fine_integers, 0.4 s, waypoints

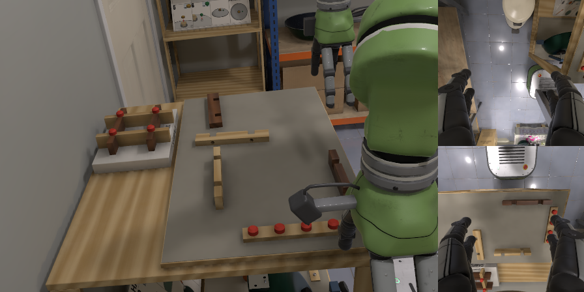R 388 -13 230, 0 0 -100, 0 100 0, 126, tips 18 -74 147, 18 74 147, -18 74 147, -18 -74 147. L 448 485 230, 0 0 -100, 0 -100 0, 126, tips 18 74 147, 18 -74 147, -18 -74 147, -18 74 147. Base. Camera 575 781 606, 5 -85 -53, -99 1 -11
38773,-1325,22964,-17,31413,-22,12610,1842,-7384,14667,1842,7366,14673,-1842,7366,14673,-1842,-7366,14673,44797,48535,22953,-31415,5,13,12610,1842,7400,14658,1842,-7408,14653,-1842,-7408,14653,-1842,7407,14654,0,0,0

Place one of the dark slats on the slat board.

38818,-1179,18815,191,31428,-41,12610,1842,-7283,14668,1842,7362,14675,-1842,7362,14674,-1842,-7362,14675,44927,48222,18813,-31469,8,43,12610,1842,7300,14657,1842,-7308,14653,-1842,-7308,14653,-1842,7307,14654,1,-2,1
